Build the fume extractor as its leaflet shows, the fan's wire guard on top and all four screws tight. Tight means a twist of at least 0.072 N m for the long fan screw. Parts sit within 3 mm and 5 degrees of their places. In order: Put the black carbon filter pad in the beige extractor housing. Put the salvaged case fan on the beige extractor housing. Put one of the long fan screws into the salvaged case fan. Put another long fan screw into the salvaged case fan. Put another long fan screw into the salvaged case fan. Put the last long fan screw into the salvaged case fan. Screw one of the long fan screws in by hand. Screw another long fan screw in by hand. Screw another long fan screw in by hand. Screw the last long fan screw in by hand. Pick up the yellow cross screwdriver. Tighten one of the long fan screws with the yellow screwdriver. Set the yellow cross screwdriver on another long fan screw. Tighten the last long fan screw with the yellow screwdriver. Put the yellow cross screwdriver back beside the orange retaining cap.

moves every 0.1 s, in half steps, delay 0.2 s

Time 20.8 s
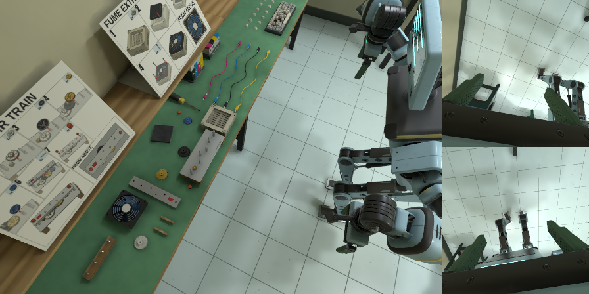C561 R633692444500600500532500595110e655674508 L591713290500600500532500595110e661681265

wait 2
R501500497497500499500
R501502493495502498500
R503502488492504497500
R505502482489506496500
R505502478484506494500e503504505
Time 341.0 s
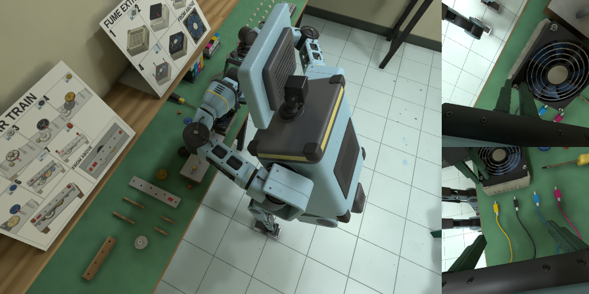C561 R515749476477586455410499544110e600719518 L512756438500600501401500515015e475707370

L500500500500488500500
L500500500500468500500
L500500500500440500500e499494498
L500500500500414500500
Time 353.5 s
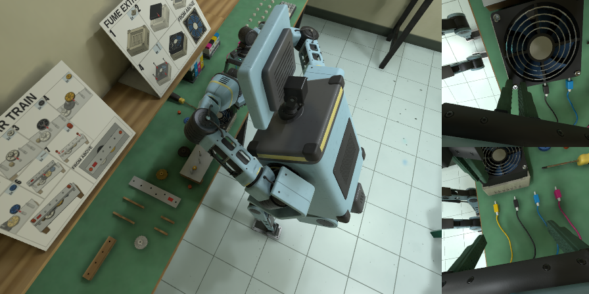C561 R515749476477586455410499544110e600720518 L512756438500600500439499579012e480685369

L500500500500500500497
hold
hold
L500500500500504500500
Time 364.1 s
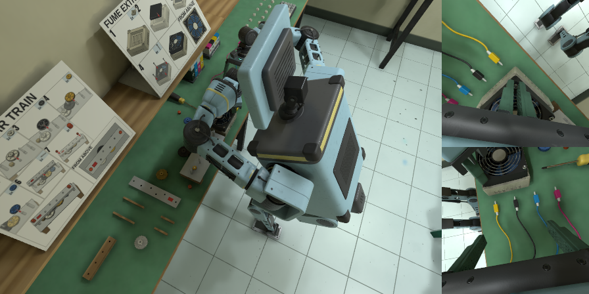C561 R515749476477586455410499544110e600720518 L512756438500600500501500400008e475702370

L500500500500610500500e501504502
L500500500500598500500
L500500500501576502500
L500500500500548500500
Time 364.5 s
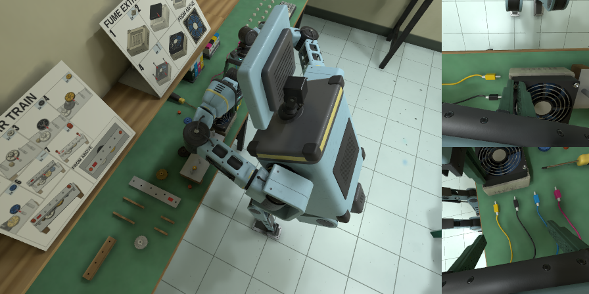C561 R515749476477586455410499544110e600720518 L512756438500600500436500424008e475705370

L500500500500522500500
hold
hold
L500500500500500500510
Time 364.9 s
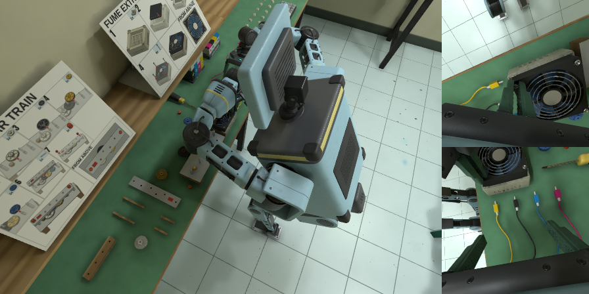C561 R515749476477586455410499544110e600720518 L512756438500600501411500454008e475706370

hold
hold
hold
hold
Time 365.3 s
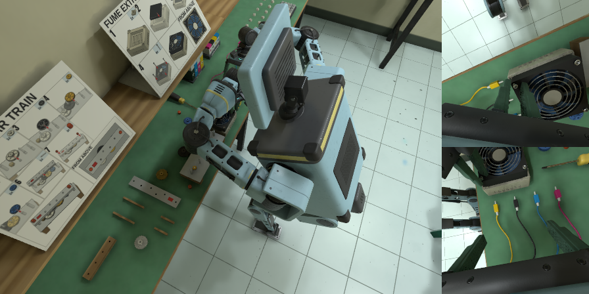C561 R515749476477586455410499544110e600720518 L512756438500600501411500454018e475706370

hold
R494500501500506500460 L500492500500494500500
R487500502500514500460 L500480500500486500500
R481500503500522500460 L499468498500476500500
R475500503500528500462 L499462498499470498500
R470502503500532500500 L496464495498468496500
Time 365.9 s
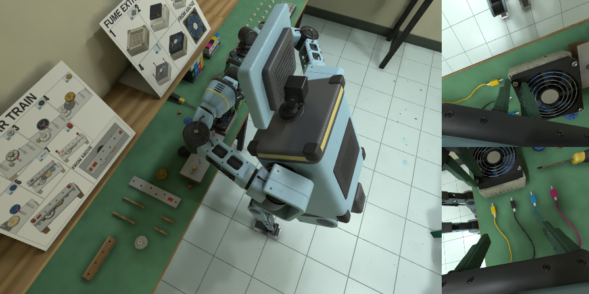C561 R513749477475586456412499548094e600720518 L512754438500600501414500450018e475704370

R468504502500534500500 L493468490497466495500
R464504500500534500500e495502503 L490474485496464493500e492484484
R463504498500534500500e480502501 L487480482496464491500e489484481
R462506499500534500500 L487482482496464491500e488494479
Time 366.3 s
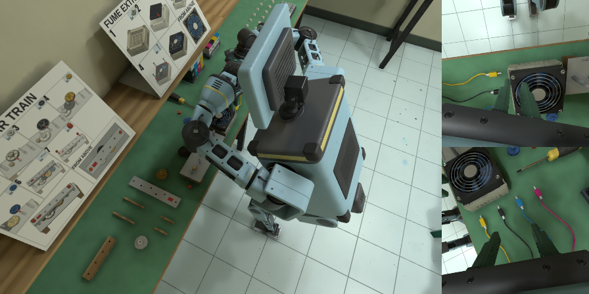C561 R506749477465586464427499569056e598720518 L511746436503600500430502429018e475701369

R462506499500534500500 L486482480496464491500e488496479
R463504498500536500500 L487482482496464491500
R463504498500536500500 L487482482496464491500
R464506500500534500500 L489484481496464491500
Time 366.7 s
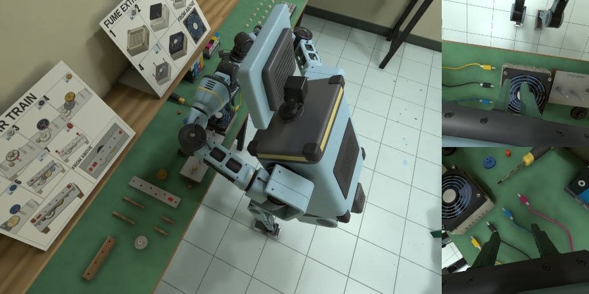C561 R498750477457586474447500585056e593721518 L508742432510600498452503412018e472699364

R462506501500534500500 L486484480496464491500
R462504499500536500500 L486482480495464489500
R462504496500534500500 L486482480497462488500
R463506498501534497500 L487482482497462490500e487494469
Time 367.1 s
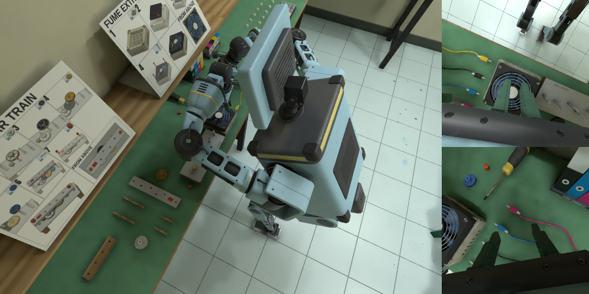C561 R490752477452587486471500596056e585722517 L505738428517599499478503403018e469698359

R462506496499532498500 L489484486499464489500e489490468
R463508493500528500500e457500490 L491484487501466488500
R466510490500526500500 L492486488504466485500
R464506486500524500500 L491482491508466485500
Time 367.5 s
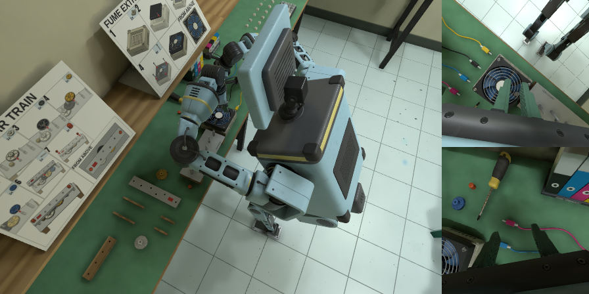C561 R482753476451587497495501600056e575723515 L502735425525597503505502400018e466697352

R465512484500524500500 L492488493508468485500
R463510484500524500500 L492488493508468485500
R463510484500522500500 L494488492507468483500
R463512484502522499500 L492488493509466482500
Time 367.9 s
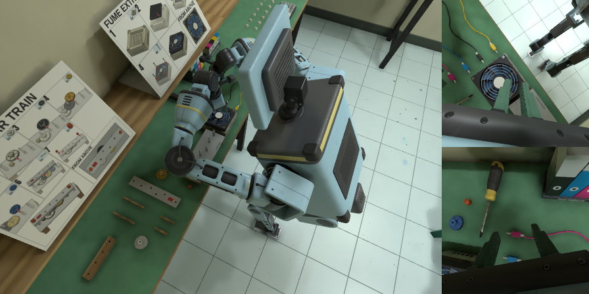C561 R475755473451587506514501599056e566723512 L501731423533593515530505405018e463699343

R465512484500522500500 L492486493510466484500
R465510484499522498500 L492486493508466485500
R463510484499522498500 L494486492507468483500e494502452
R463510484500522500500 L492486493507468483500e496504455
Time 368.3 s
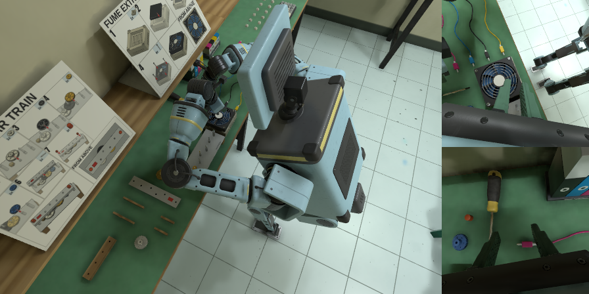C561 R467757470454587514530501595056e555724507 L499728421538587530554506416018e461702334

R464510486500522500500 L492486493510466484500e497506453
R464510486500520500500 L495488494510468484500
R463510487500518500500 L495488494509470487500
R463510492500514500500 L494488496510474488500
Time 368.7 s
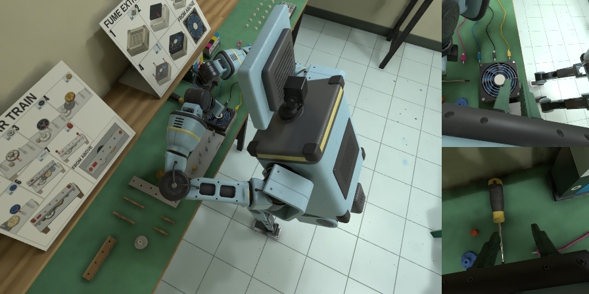C561 R460759467457588520543501590056e546725500 L498726420539581543571503430018e460703324

R462510496500508500500 L495488498513476489500
R462510499 L496490500513480491500
R462510501e478492477 L496492502512482492500
R469508500e485494483 L496494502510486493500
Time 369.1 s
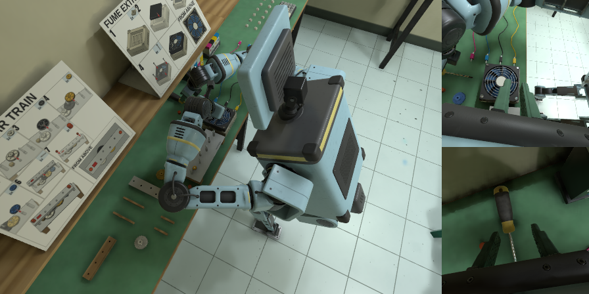C561 R451762465460588524553501585056e538726493 L496723419535573559585501448018e460705315

R478504500 L498494501508490494500
R488504499
hold
R500500500
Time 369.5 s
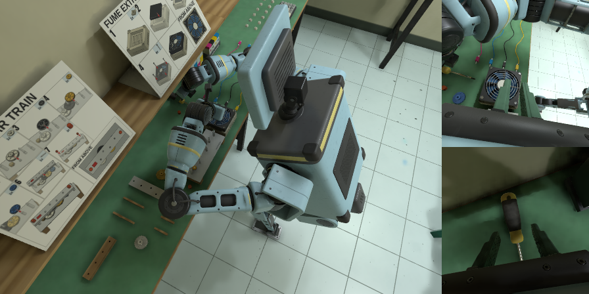C561 R445763465460588524552500585056e534725489 L496722419533567566590500455018e460706311

hold
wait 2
R498504501
R496508502
R496512502
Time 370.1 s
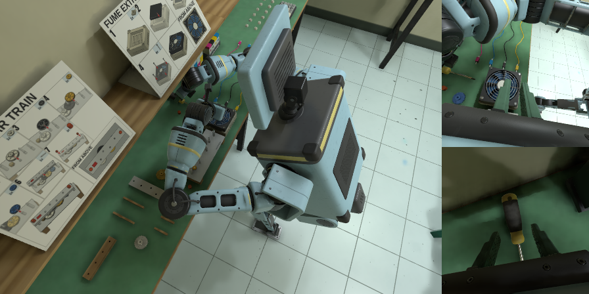C561 R445763465459588524552501585056e534725489 L496721419533567567590500456018e460706310

R495514503
R495516503
R495516503
R493516504
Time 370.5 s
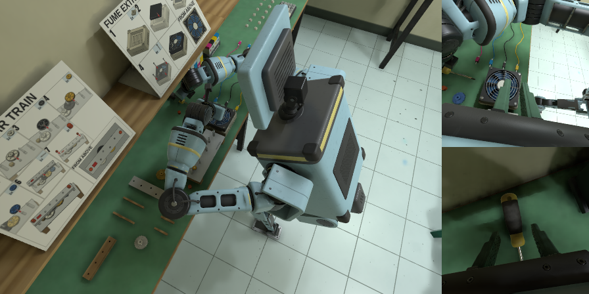C561 R444766465459588524552501585056e534726488 L496721419533567567590500456018e460706310

R493516504
R495512503 L498500501500498500500
R496508502
R498504501 L500500500
